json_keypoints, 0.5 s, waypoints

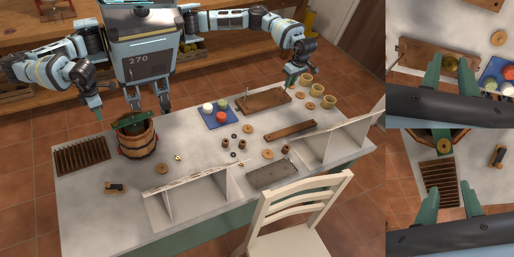R 422 -298 301, 0 0 -100, 99 13 0, 33. L 501 591 258, 0 0 -100, 7 -100 0, 25. Base. Camera 1215 -231 1094, -58 26 -78, 37 93 3
{"right": {"points": [421.1, -297.7, 420.6, 395.1, -301.3, 300.5, 448.1, -294.1, 300.7]}, "left": {"points": [501.3, 590.8, 377.7, 502.8, 568.6, 257.7, 499.8, 613.0, 257.7]}, "base": [0.0, 0.0, 0.000]}

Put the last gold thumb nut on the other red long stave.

{"right": {"points": [421.1, -297.5, 420.6, 395.1, -301.0, 300.5, 448.0, -293.8, 300.7]}, "left": {"points": [501.3, 591.2, 377.4, 502.1, 581.3, 257.4, 500.7, 601.3, 257.4]}, "base": [-11.8, -29.7, -0.001]}
